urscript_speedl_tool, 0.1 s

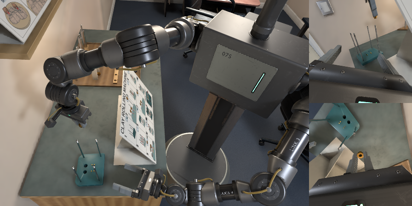R -241 705 465, 5 99 12, -93 0 38, 19. L -68 799 297, -95 0 30, 26 50 83, 110. Base. Camera 920, 5 77 64, 100 -7 0

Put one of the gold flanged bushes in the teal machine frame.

speedl(in_tool([0.183, -0.088, -0.020, 0.02, 0.03, 0.25]), a=5) # right
rq_move(255) # right
speedl(in_tool([0.000, 0.000, 0.000, 0.00, 0.00, 0.00]), a=5) # left
rq_move(0) # left
set_base([0.000, 0.000, 0.00])
